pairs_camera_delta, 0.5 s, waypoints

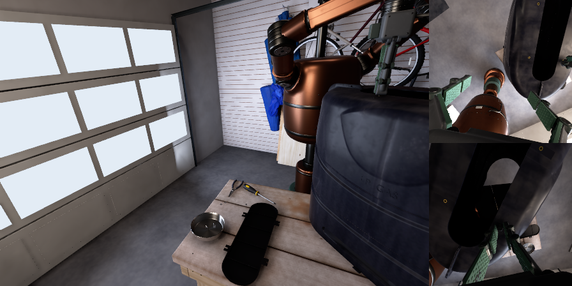R 480 -163 597, 9 92 37, -46 37 -81, 19. L 692 -373 693, 10 92 38, -98 16 -14, 138. Camera 1656, -10 -92 -38

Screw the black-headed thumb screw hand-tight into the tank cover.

R: position x=+0 y=+0 z=+0 rotation rx=-0.1 ry=+0.0 rz=+0.2 grip=-19 | L: position x=+0 y=+0 z=+0
